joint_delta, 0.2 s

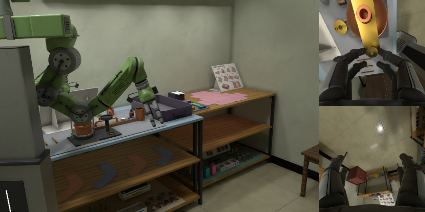R joints 87 -34 78 92 113 157 21, 105 -570 1068, 3 -34 -94, 100 8 0, 126, tips 18 -74 147, 18 74 147, -18 74 147, -18 -74 147. L joints -24 17 55 44 111 158 158, 546 -14 1019, 0 0 -100, -93 -38 0, 25, tips 18 21 146, 18 -21 147, -18 -20 146, -18 20 147. Torso joints 758. Base. Camera -1118 -595 1454, 96 1 -26, 0 -100 -4

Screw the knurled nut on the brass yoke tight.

Rt500500500i500500500m500500500r500500500 L502505504485514484442483t501500500i500503500m500502500r500498500 B500500500
